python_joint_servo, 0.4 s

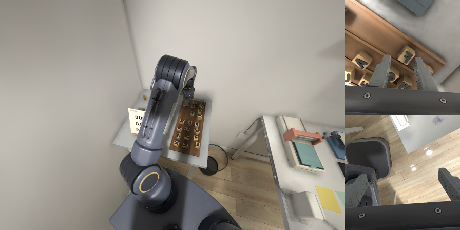R joints 33 -6 16 69 -19 110 -25, 296 -420 1234, 0 0 -100, 0 -100 0, 110. L joints -9 47 -34 73 6 59 124, 563 322 872, 0 0 -100, 62 78 0, 36. Torso joints 477. Base. Head 36 52. Camera 33 44 1484, 50 36 -79, 59 -81 0
right.servo_j([0.576, -0.112, 0.277, 1.201, -0.323, 1.924, -0.431])
right.gripper.move(0.110)
left.servo_j([-0.153, 0.828, -0.590, 1.283, 0.100, 1.035, 2.167])
left.gripper.move(0.036)
torso.move(0.477)
base.move(0.000, 0.000, 0.000)
head.move(0.630, 0.907)

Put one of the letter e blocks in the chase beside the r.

left.servo_j([-0.231, 0.957, -0.609, 1.130, 0.158, 1.107, 2.415])
head.move(0.628, 0.907)
